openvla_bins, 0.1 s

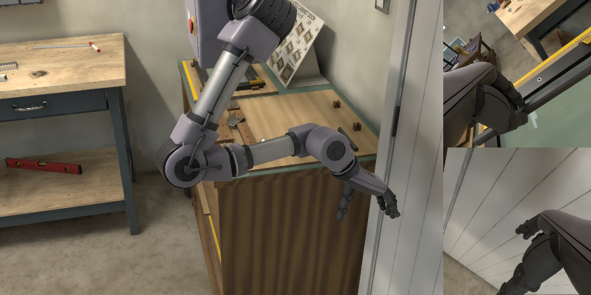R 337 154 1193, 5 91 42, 97 -13 18, 96, tips 15 -12 123, 26 105 124, 5 106 125, -16 106 122, -40 102 103. L -3 -344 2087, -1 87 49, 98 -8 16, 6, tips 16 -34 124, 21 -56 126, 5 -56 125, -12 -43 56, -28 -40 51. Base. Camera 843, -4 -86 -51

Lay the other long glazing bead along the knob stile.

128 128 128 128 128 128 255 128 128 128 128 128 128 128 128 128 128 128 128 128 128 128 127 131 132 128 122 123 0 128 128 128 128 128 128 128 128 128 128 128 128 128 128 128 128 128 128
